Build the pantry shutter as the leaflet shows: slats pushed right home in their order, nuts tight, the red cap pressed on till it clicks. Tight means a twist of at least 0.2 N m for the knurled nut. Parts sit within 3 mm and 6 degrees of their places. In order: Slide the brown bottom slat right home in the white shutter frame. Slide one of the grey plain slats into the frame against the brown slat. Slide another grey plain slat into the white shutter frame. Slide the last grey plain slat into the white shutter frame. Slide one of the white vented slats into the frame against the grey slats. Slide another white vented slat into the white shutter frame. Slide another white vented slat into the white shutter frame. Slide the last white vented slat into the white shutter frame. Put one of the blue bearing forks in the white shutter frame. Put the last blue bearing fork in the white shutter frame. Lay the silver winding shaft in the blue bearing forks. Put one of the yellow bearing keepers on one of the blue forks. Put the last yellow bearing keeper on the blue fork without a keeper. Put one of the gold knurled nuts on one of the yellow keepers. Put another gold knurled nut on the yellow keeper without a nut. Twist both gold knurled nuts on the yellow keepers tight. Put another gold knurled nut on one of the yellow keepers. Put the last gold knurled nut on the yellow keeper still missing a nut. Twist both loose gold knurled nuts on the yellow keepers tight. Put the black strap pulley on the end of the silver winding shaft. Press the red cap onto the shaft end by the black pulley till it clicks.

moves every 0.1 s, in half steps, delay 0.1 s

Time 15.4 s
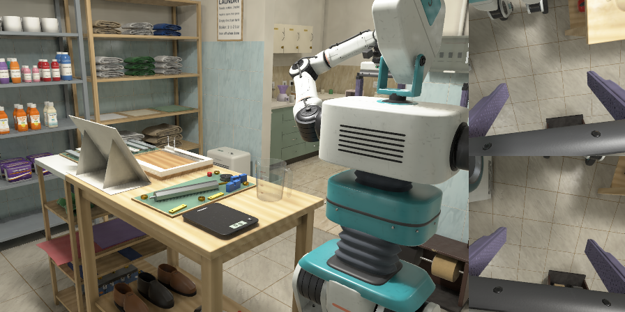C515 R696559552500600500428500570128e717525486 L625554591500600500428500570128e564521620

B570500500
B569500500
B567500500
B564500500
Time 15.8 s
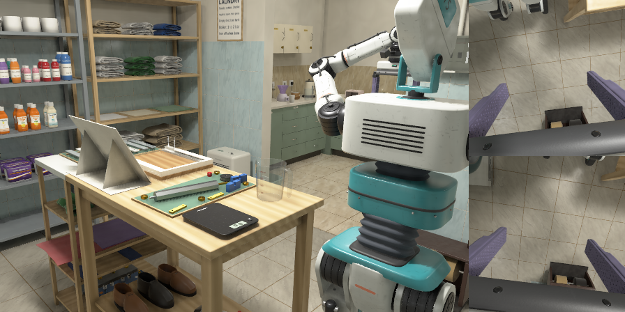C515 R718559574500600500428500570128e738525508 L647554613500600500428500570128e586521642

B560500500
B555500500
B550500500
B545500500
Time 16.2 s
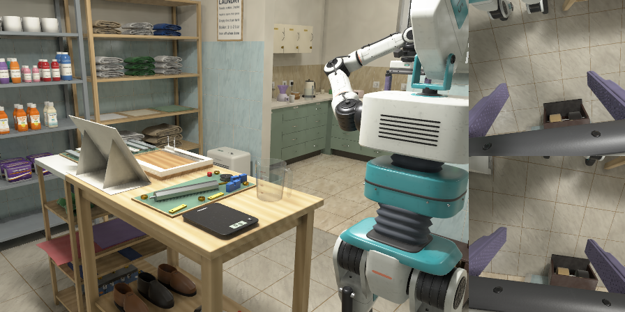C515 R736559592500600500428500570128e757525527 L665555631500600500428500570128e604521661

B540500500
B533500500
B526500500
B519500500
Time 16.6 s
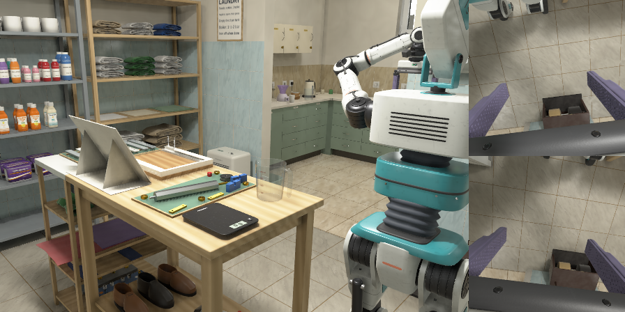C515 R747560604500600500428500570128e769525540 L677555643500600500428500570128e617521674

B513500500
hold
B503500503
B505500508
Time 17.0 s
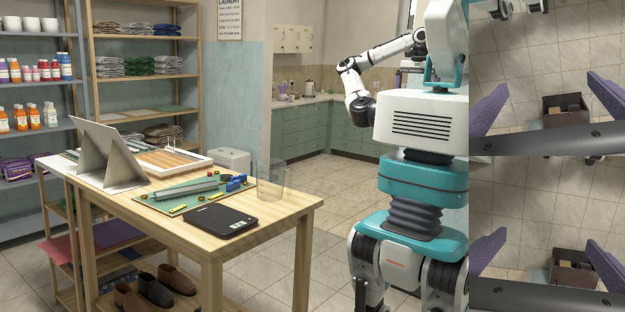C515 R751560608500600500428500570128e773525544 L680555646500600500428500570128e621521678

B509500515
B514501521
B519501528
L498500502 B522501534
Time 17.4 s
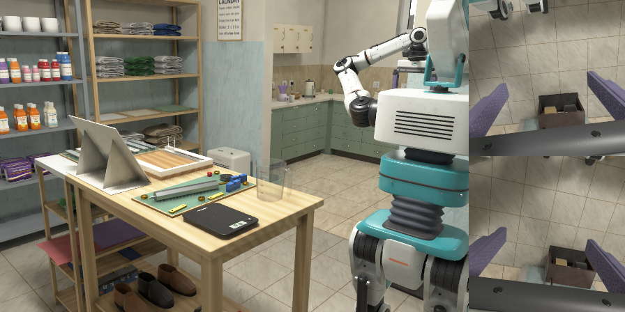C515 R751559618500600500424500565128e778525556 L678554652500600500424500565128e617521680

B526501540
R500500502 B529501545
B533501550
B536501555
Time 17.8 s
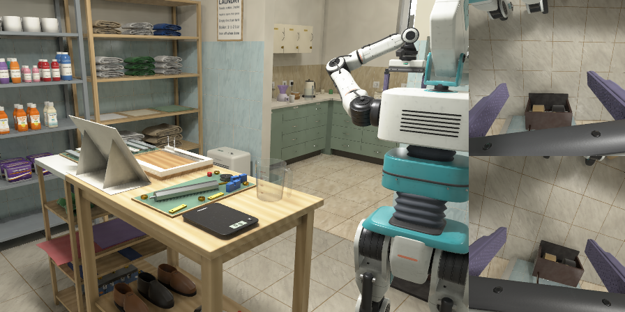C515 R750559637500600500417500556128e783525575 L673554662500600500417500556128e611521683

B539502560
R498500502 B541503565
B544503569
B546503572
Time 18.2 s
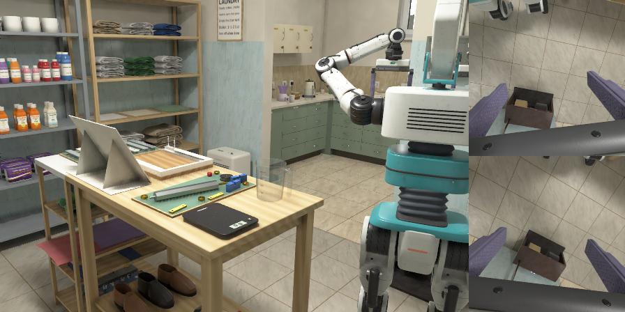C515 R744559668500600500408500539128e788525612 L664554678500600500408500539128e600521686

L498502500 B548503575
B550504578
L498500500 B552504580
B553504582
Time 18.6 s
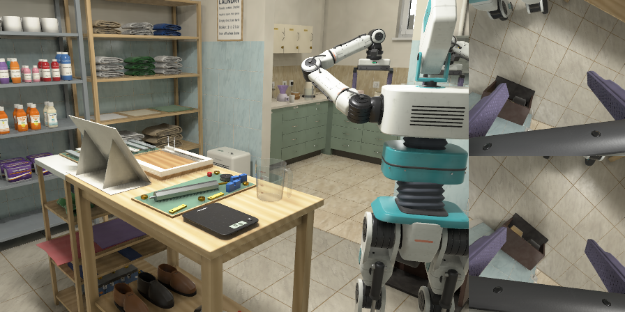C515 R729559703500600500401500517128e785525658 L649555694500600500401500517128e584522688

B554504583
B554504584
B554504584
B554504584
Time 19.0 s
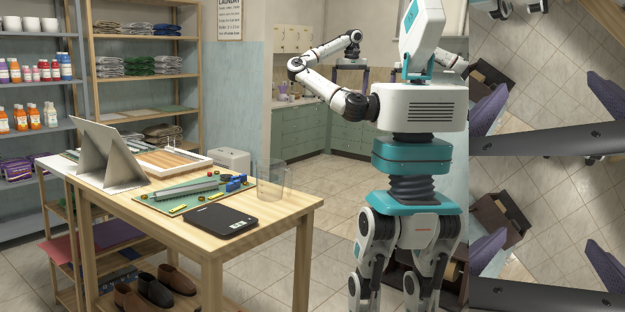C515 R704559737500600500400500491128e769525707 L628554708500600500400500491128e568522685

B554504583
B553504582
B551504581
B550504579
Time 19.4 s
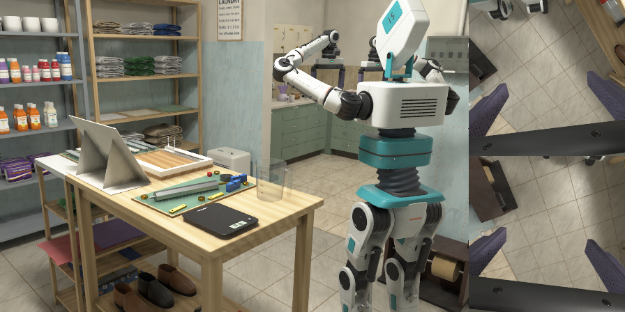C515 R671559763500600500406500467128e742525751 L605555716500600500406500466128e552522679

B549504576
B547503572
B544503569
B542502565
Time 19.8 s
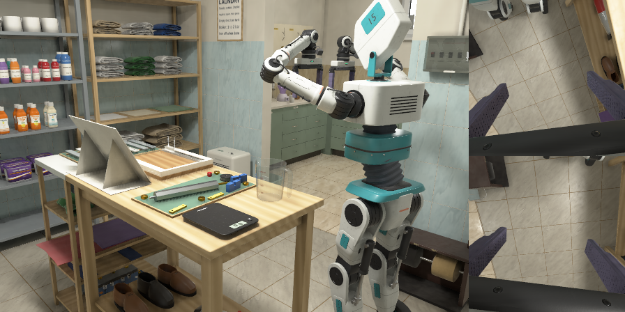C515 R636559779500600500416500446128e707525783 L583555718500600500416500446128e540522669

B539502561
B536502556
B533502551
R502500498 B530501546
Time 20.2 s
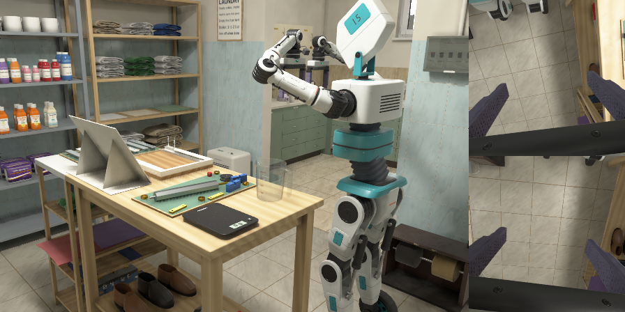C515 R607559785500600500427500432128e675525803 L565555716500600500427500431128e532522659

B526501541
B522500535
L502500500 B518500529
B515500522
